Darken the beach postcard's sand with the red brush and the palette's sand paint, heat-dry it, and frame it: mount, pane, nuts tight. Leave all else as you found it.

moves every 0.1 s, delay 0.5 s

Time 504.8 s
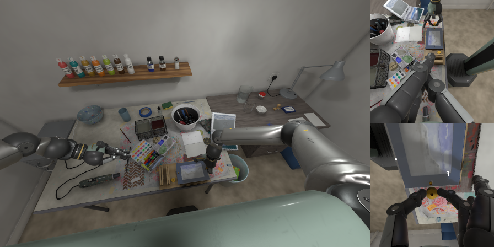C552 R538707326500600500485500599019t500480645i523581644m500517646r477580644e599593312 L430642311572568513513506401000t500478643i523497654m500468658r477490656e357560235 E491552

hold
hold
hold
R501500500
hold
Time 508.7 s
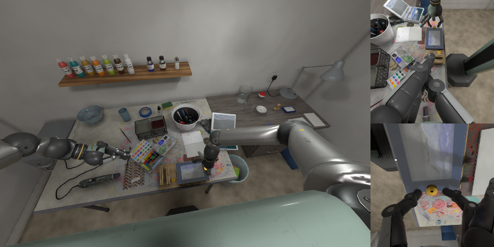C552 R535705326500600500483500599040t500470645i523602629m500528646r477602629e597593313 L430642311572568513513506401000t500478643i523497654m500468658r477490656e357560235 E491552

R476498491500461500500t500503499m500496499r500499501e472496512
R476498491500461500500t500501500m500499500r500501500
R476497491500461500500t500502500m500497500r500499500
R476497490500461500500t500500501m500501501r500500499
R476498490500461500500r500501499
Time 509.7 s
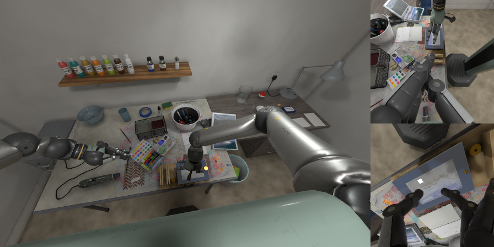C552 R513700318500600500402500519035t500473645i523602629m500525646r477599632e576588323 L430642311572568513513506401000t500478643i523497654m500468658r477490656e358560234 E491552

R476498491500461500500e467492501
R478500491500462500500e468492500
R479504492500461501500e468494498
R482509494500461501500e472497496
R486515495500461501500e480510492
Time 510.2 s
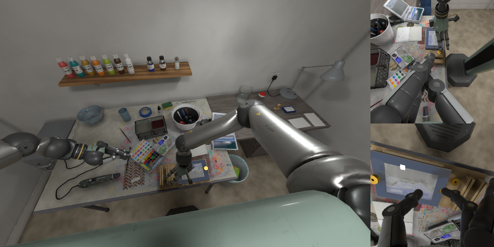C552 R497699313500600500419500442036t500472645i523602629m500526647r477601630e556583327 L430642311572568513513506401000t500478643i523497654m500468658r477490656e358560234 E491552

R489519497501462500500e489521489
R492517498501468500500e491516491
R494513498500476501500e492509494
R497507499500487501500e496506496
R500502499
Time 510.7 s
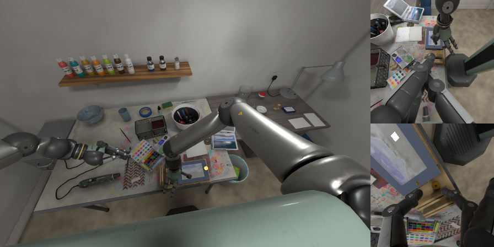C552 R487702309500600500471500404036t500472645i523602629m500526647r477602630e543580326 L430642311572568513513506401000t500478643i523497654m500468658r477490656e358560235 E491552

hold
hold
R501503499
R500507499
R500511499
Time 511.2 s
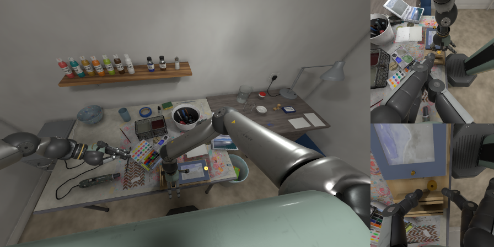C552 R484709309500600500515500401036t500472645i523602629m500526647r477602630e538588322 L430642311572568513513506401000t500478643i523497654m500468658r477490656e358560235 E491552

R500511500e500513494
R501510500e502514494
R502508499e502511495
R501506499e500507496
R501504499
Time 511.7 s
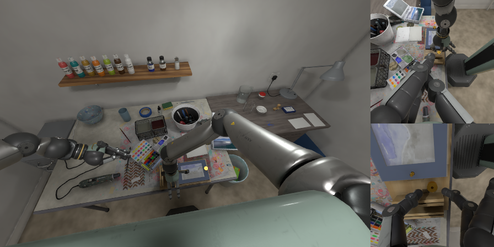C552 R483712309500600500514500401036t500472645i523602629m500526647r477602630e538590321 L430642311572568513513506401000t500478643i523497654m500468658r477490656e358560235 E491552

hold
R501501499t500501500m500498500r500501499
Rt500505500m500494500
Rt500509500m500491500
Rt500512500m500488500
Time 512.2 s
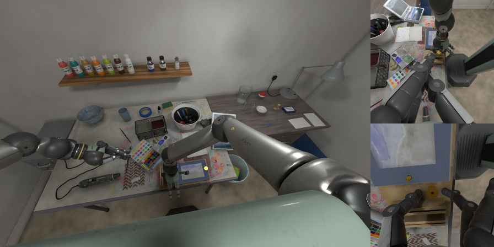C552 R483716309500600500514500401036t500472645i523602629m500526647r477602630e539594318 L430642311572568513513506401000t500478643i523497654m500468658r477490656e358560235 E491552

Rt500507500m500493500
Rt500504499i500498501m500489497r500501499
Rt500509496i500495504m500480493r500497502
Rt500512495i500494505m500476491r500494505
Ri500494505r500493505
R501500500i500494505r500495504
R501496500i500493505r500497502
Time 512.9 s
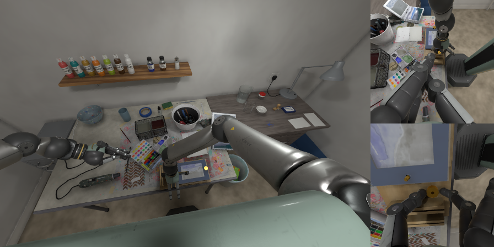C552 R483716309500600499515499401024t500481645i523602630m500523648r477601631e539594319 L430642311572568513513506401000t500478643i523497654m500468658r477490656e358560235 E491552

R501490500i500493504r500499501
R500485500i500493504
R501482500i500493504
R504481503i500493504
R506480508i500493504
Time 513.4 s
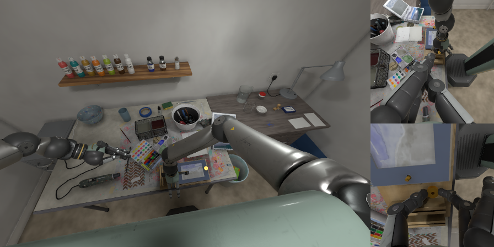C552 R483716309500600500514500401018t500483644i523595636m500518646r477591639e539594318 L430642311572568513513506401000t500478643i523497654m500468658r477490656e358560235 E491552

R509486514
R511493519
R511499517
R508502511
R505502506
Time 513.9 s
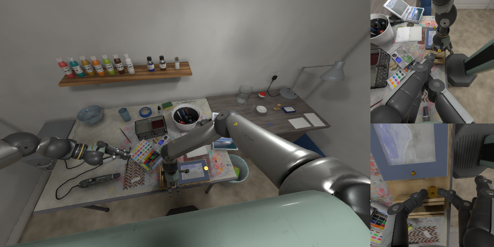C552 R484708310500600500514500401017t500482644i523583643m500518646r477589640e542588322 L430642311572568513513506401000t500478643i523497654m500468658r477490656e358560235 E491552

hold
hold
hold
R503500500
R505501500
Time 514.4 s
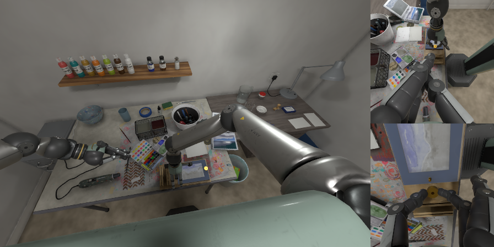C552 R488706318500600500514500401017t500482644i523579645m500518646r477589640e546586324 L430642311572568513513506401000t500478643i523497654m500468658r477490656e358560234 E491552

R507502501
R507502501
R505502501
R503502500
R502502499
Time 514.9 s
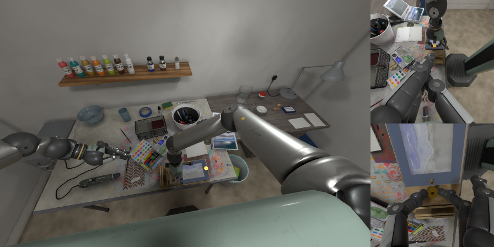C552 R489706319500600500514500401017t500482644i523579645m500518646r477589640e547586324 L430642311572568513513506401000t500478643i523497654m500468658r477490656e358560234 E491552

R502501499
hold
R501500500
hold
hold
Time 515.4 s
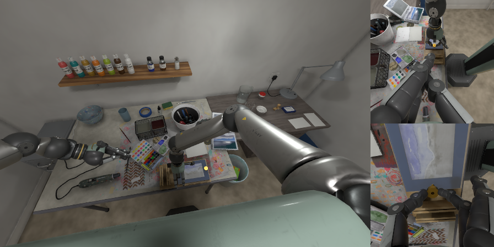C552 R491708319500600500514500401017t500482644i523579645m500518646r477589640e548587324 L430642311572568513513506401000t500478643i523497654m500468658r477490656e358560234 E491552

R501499498
hold
R501500498
hold
R501501499
R501502499
R501503499
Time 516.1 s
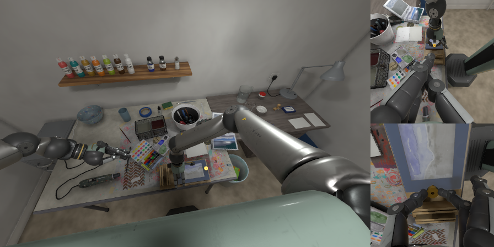C552 R491708319500600500514500401017t500482644i523579645m500518646r477589640e548587324 L430642311572568513513506401000t500478643i523497654m500468658r477490656e358560234 E491552

R501502499
R501501499
R501501499
hold
hold
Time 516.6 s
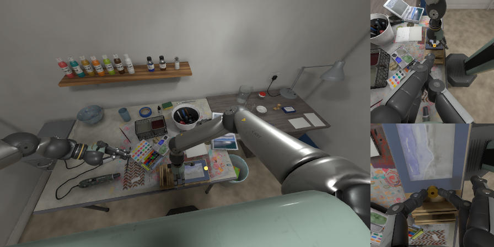C552 R491709319500600500514500401017t500482644i523579645m500518646r477589640e548588324 L430642311572568513513506401000t500478643i523497654m500468658r477490656e358560234 E491552

hold
Rt500506498m500490497
Rt500501500m500499500
Rt500499500m500501500
hold
Rt500499499m500501499
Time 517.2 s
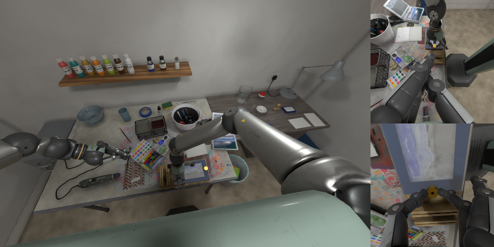C552 R491710319500600500514500401017t500482644i523579645m500518646r477589640e548589323 L430642311572568513513506401000t500478643i523497654m500468658r477490656e358560234 E491552

hold
Rt500495500i500502499m500505500r500501499
Rt500490500i500512493m500508500r500507495
Ri500516490r500508494
Ri500516489r500508494
Rt500498501i500512491r500505496
Ri500508494r500506495
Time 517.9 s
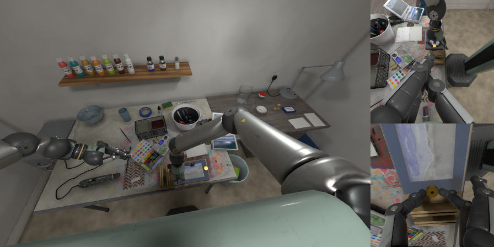C552 R491710319500600500514500401024t500479644i523580645m500521646r477589640e548589323 L430642311572568513513506401000t500478643i523497654m500468658r477490656e358560234 E491552

Ri500505496
Rr500503497
Ri500501499
Rr500502498
Rr500504497
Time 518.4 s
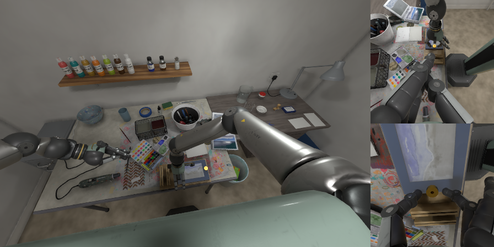C552 R491710319500600500514500401039t500470645i523600631m500527646r477599632e548588323 L430642311572568513513506401000t500478643i523497654m500468658r477490656e358560235 E491552

R501493499
R501481499r500502498
R501479500
R501489500
hold
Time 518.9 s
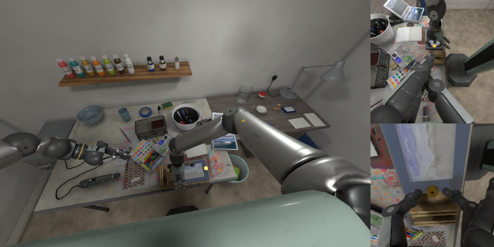C552 R491710319500600500514500401039t500471645i523602629m500528646r477601631e548588323 L430642311572568513513506401000t500478643i523497654m500468658r477490656e358560235 E491552

hold
Rt500499500m500501501
Rt500493502i500497503m500507502r500496503
R501499499t500478504i500488509m500520504r500487510
Rt500463502i500479514m500536502r500478514
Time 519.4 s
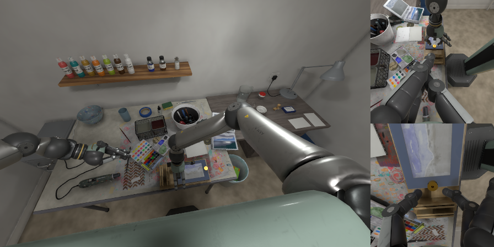C552 R491704319500600500514500401039t500471645i523602629m500528646r477603629e549585325 L430642311572568513513506401000t500478643i523497654m500468658r477490656e358560234 E491552

Rt500464499i500479513m500536499r500476514
Rt500471496i500483509m500523497
Rt500484496m500513496
Rt500492497m500506498
hold
R501499499500496500500t500500499i500497500m500499500r500497500 L502500499500499500500
R501499499500479500500t500504499i500494500m500494500r500494500e490491502 L504506497498494497500
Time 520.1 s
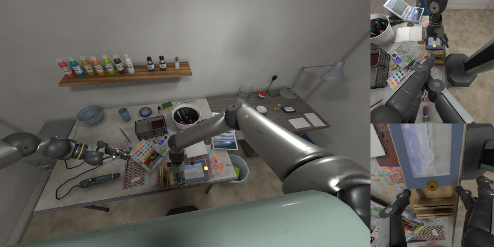C552 R491704319500600500514500401112t500436648i523582643m500565649r477580644e549585325 L430642311572568513513506401000t500478643i523497654m500468658r477490656e358560235 E491552

R501499499500462500500t500507500i500492500m500491500r500492500e490490502 L508514494496489495500
R501499499500454500500t500509500i500490500m500490500r500491500e495495501 L511521491495484492500
R501500499501452500500t500510500i500490500m500490500r500490500e498499500 L514525490494480490500
R501499499501450501500t500509500i500490500m500490500r500489500e500501500 L515528489494477490500
R501499499500451501500t500507500i500490500m500489500r500489500e499499500 L515527490494477490500
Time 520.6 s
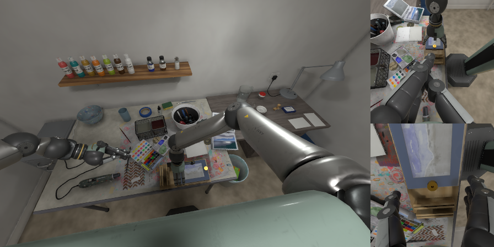C552 R491704319500600500517500401126t500426645i523574647m500573647r477574647e549585325 L430642311572568514513506401000t500478643i523497654m500468658r477490656e358560234 E491552

R502500500500452500500t500506500i500489500m500489500r500489500e497499500 L515527490493477489500
R501499500500452500500t500506500i500489500m500489500r500489500e499502499 L515528490493477489500
R500499499500451500500t500507500i500489500m500489500r500489500e501502499 L515529490494477490500
R501499499500452501500t500508499i500489500m500489500r500489500e499500500 L516527490494478490500
R501500499500451501500t500509499i500489500m500489500r500488500e498500500 L517527491494480491500
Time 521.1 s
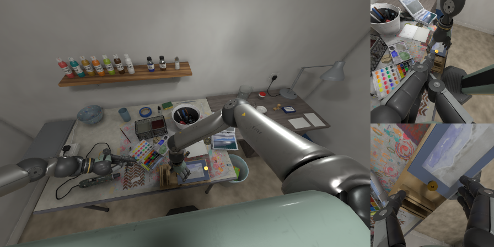C552 R491704319500600500589500454099t500439646i523557647m500556647r477557647e547582326 L437656307575558533546490412000t500478643i523497654m500468658r477490656e358565229 E491552

R501499500501451500500t500510500i500489500m500489500r500488500e498499500 L517528492495483492500
R501499499501451500500t500510500i500489500m500489500r500488500e495497500 L519527494496486494500
R501500499500455500500t500510500i500495500m500495500r500495500 L520527496497489496500
R501503500500472500500t500510500i500494500m500495500r500496500 L520526499498493497500
R502507500500490500500t500511500 L521526500499496498500
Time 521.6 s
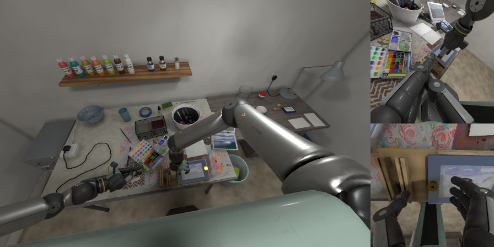C552 R491704319500600500591500542074t500448645i523541647m500540647r477540647e547582326 L444671303567549555573468439000t500478643i523497654m500468658r477490656e361577231 E491552

R502508500t500508500i500499500m500499500r500499500 L522527502
R502507500t500503499i500497499m500497499r500497499 L522527502500499500500
R501504499t500501500i500499500m500500499r500499500 L520524502e518524511
Rt500504500 L517522501
Rt500504500i500498500m500499500r500499500 L512519501
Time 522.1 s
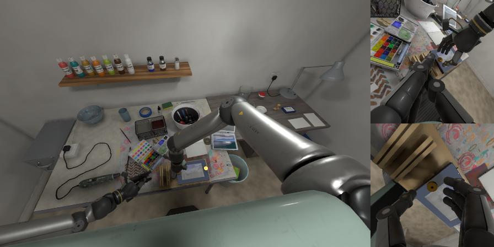C552 R491705319500600500541500591049t500462645i523529647m500528647r477529647e543580326 L454686302559547565580458457000t500478643i523497654m500468658r477490656e369595236 E491552

Rt500509498i500496499m500496500r500496499 L508516499
Rt500502500i500501500m500500501r500501500 L505511500
Ri500502500m500502500r500501500 L503508500
L501506499
L501504499r500499500
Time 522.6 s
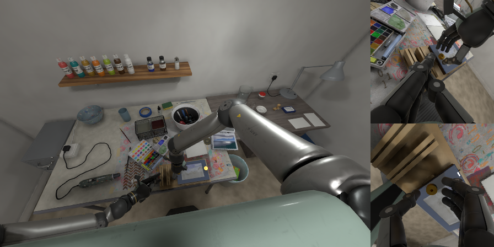C552 R491708319500600500541500591041t500467645i523527647m500527646r477527647e543582325 L463698303559547566580457459000t500478643i523497654m500468658r477490656e376606240 E491552

L501503498r500498500
hold
Lr500495501
Lr500494501
R501500500
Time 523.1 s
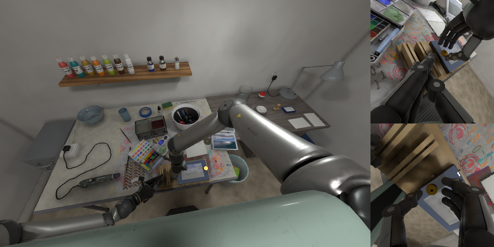C552 R491708319500600500541500591038t500472645i523527647m500527646r477527646e543582325 L465705303559546566580457459000t500478643i523497654m500468658r477493655e381611240 E491552

R500502500
R499504499 Lr500492502
R500505499
R500505499
R501503499
Lr500492502
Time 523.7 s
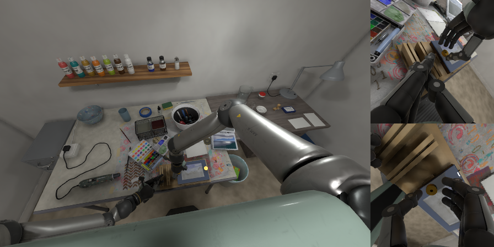C552 R491708319500600500541500591038t500471645i523527647m500527646r477527646e542582325 L465705304559546566580457459000t500478643i523497654m500468658r477494654e381611240 E491552

hold
Lr500491503
Rt500502500i500498500m500499500r500499500
Rt500505500i500495500m500495500r500495500
Rt500509500i500491500m500492500r500492500
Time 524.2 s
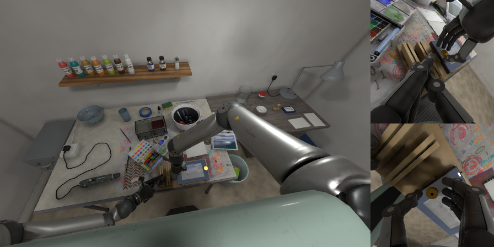C552 R491710319500600500541500591038t500471645i523527647m500527646r477527646e541584325 L465705304559546566580457459000t500478643i523497654m500468658r477494654e381611240 E491552

Rt500510500i500490500m500490500r500490500
Rt500505500i500495500m500495500r500495500
Rt500505500i500496500m500495500r500495500 Lr500492502
Rt500503499i500499500m500499500r500499500
Rt500507497i500497499m500497499r500498499 Lr500488502
Rt500511495i500496498m500494498r500497498
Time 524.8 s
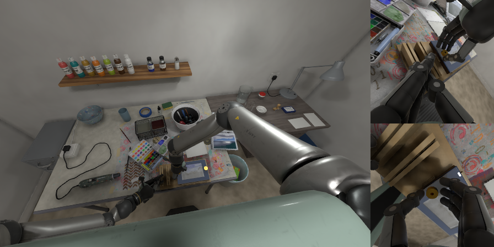C552 R491710319500600500541500591024t500478645i523519647m500520646r477520647e541584325 L465705304559546566580457459000t500478643i523497654m500468658r477494655e381611240 E491552

Ri500495498r500496498 Lr500487502
Rt500511496i500496499m500492497 Lr500486502
Rt500510497
R501499500500503500500m500491497
R501499500500522500500r500499500 Lr500485502
R501499500500542501500 Lr500485501
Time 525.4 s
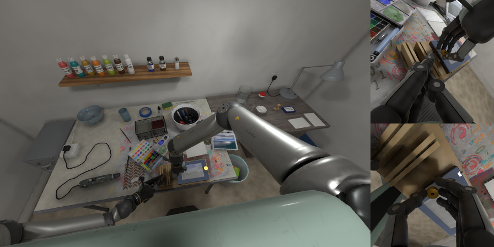C552 R491711319500600500541500591019t500482644i523512645m500520647r477513645e541584325 L465705304559546566580457459000t500478643i523497654m500468658r477494655e381611240 E491552

R501499500500551501500i500499500m500490497r500499500 Lr500484501
R501499500500553500500 Lr500484501
R500499500500553500500r500499500 Lr500483501
R500499500500553500500 Lr500483501
R500499499500553500500 Lr500482500
R500499499500553500500
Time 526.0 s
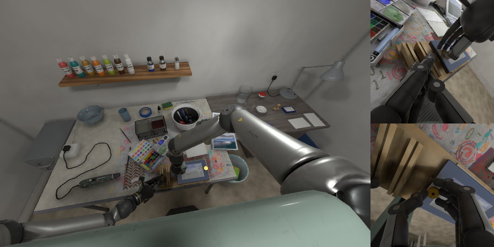C552 R491711319500600500581500559019t500483644i523511645m500520647r477512644e546589323 L465705304559546566580457459000t500478643i523497654m500468658r477494655e381611240 E491552

R500499499500552501500 Lr500482500
R500499500500552501500m500488497 Lr500485501
R500499499500553500500 Lr500485502
R499499499500553500500
R499499499500552500500 Lr500486503
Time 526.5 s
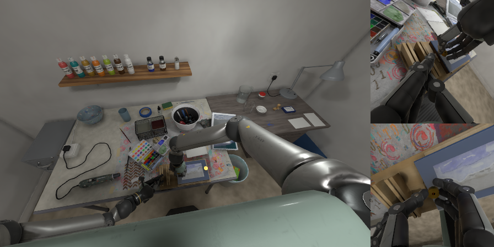C552 R491711319500600500593500464019t500484644i523510645m500520647r477511644e553598319 L465705303559546566580457459000t500478643i523497654m500468658r477492654e381611240 E491552

R499499500500553500500 Lr500487504
R499499500500553501500t500507498m500488496
R499499500500553501500
R498498500500553500500t500506498 Lr500487504
R498498500500553500500r500500501
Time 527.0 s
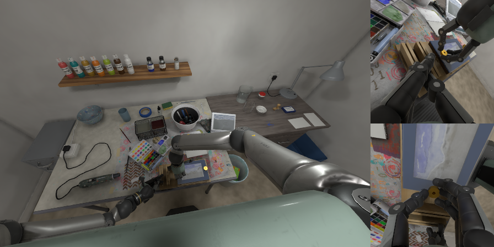C552 R491711319500600500522500402018t500484644i523510645m500520647r477511644e557607313 L465705303559546566580457459000t500478643i523497654m500468658r477489652e381611240 E491552

R498499500501552500500t500506498i500501500m500490497r500501501 Lr500488504
R498499500501553500500t500506498
R498498500500553501500m500492497 Lr500488503
R498499501500552501500t500506498r500501500
R498499501500552501500t500506498i500501501m500493498 Lr500486503
